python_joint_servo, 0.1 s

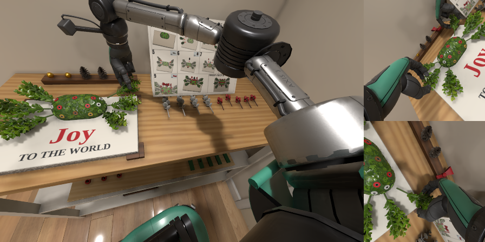R joints 118 20 -100 64 95 -85 35, 626 -90 865, -47 -13 -87, 87 10 -48, 45, tips 15 22 124, 24 80 125, 6 82 125, -10 42 56, -22 41 52. L joints 113 68 -87 101 100 -57 -8, 594 234 921, 7 -5 -100, -76 65 -8, 22, tips 15 -28 124, 24 -65 126, 6 -65 125, -10 -40 66, -22 -39 60. Torso joints 132. Base. Head -30 36. Camera 195 -43 1160, 51 -40 -76, -48 -87 14
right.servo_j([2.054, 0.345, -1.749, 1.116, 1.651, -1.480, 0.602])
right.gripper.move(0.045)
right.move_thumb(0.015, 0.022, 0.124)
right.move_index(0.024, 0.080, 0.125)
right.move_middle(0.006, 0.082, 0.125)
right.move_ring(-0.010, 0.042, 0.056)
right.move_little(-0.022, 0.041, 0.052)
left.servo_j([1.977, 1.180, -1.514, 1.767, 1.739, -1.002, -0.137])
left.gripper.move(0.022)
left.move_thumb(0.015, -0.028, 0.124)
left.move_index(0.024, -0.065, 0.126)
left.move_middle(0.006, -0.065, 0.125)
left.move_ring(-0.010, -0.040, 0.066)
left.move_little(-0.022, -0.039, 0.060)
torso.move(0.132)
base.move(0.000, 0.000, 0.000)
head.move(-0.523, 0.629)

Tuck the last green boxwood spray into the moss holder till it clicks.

right.servo_j([2.048, 0.338, -1.751, 1.119, 1.642, -1.470, 0.613])
right.gripper.move(0.030)
right.move_thumb(0.016, 0.038, 0.121)
right.move_index(0.023, 0.072, 0.124)
right.move_middle(0.006, 0.074, 0.124)
right.move_ring(-0.011, 0.042, 0.056)
right.move_little(-0.021, 0.041, 0.052)
left.move_index(0.024, -0.066, 0.125)
left.move_little(-0.021, -0.039, 0.060)
head.move(-0.521, 0.629)
